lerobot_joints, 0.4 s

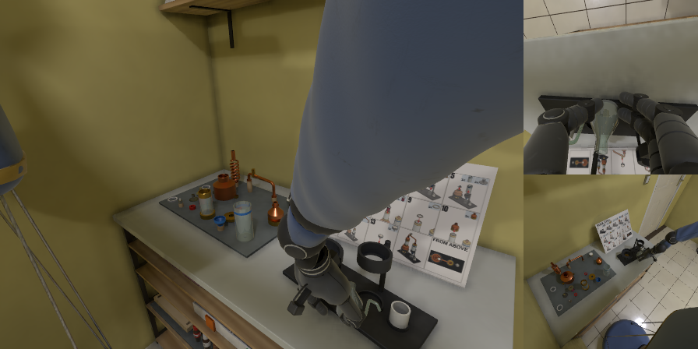R joints 76 85 -124 119 -24 -34 24, 507 -566 41, 38 -7 -92, 16 99 0, 25, tips 0 -24 177, 15 23 178, -15 23 178. Torso joints 839. Base. Camera 102 -747 535, 68 62 -38, 65 -75 -5
{"j1.pos": 76.0, "j2.pos": 85.0, "j3.pos": -124.1, "j4.pos": 119.3, "j5.pos": -23.6, "j6.pos": -34.4, "j7.pos": 23.9, "grip.pos": 16, "thumb_x.pos": 0.0, "thumb_y.pos": -24.1, "thumb_z.pos": 177.0, "index_x.pos": 15.2, "index_y.pos": 22.8, "index_z.pos": 177.6, "middle_x.pos": -15.2, "middle_y.pos": 23.2, "middle_z.pos": 178.1, "t1.pos": 838.5, "forward.pos": 0.0, "left.pos": 0.0, "turn_left.pos": 0.0}

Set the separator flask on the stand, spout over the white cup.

{"j1.pos": 76.2, "j2.pos": 84.9, "j3.pos": -123.6, "j4.pos": 118.2, "j5.pos": -24.1, "j6.pos": -32.7, "j7.pos": 22.6, "grip.pos": 16, "thumb_x.pos": 0.0, "thumb_y.pos": -24.1, "thumb_z.pos": 177.2, "index_x.pos": 15.2, "index_y.pos": 22.4, "index_z.pos": 177.5, "middle_x.pos": -15.2, "middle_y.pos": 23.6, "middle_z.pos": 178.2, "t1.pos": 838.5, "forward.pos": 0.0, "left.pos": 0.0, "turn_left.pos": 0.0}
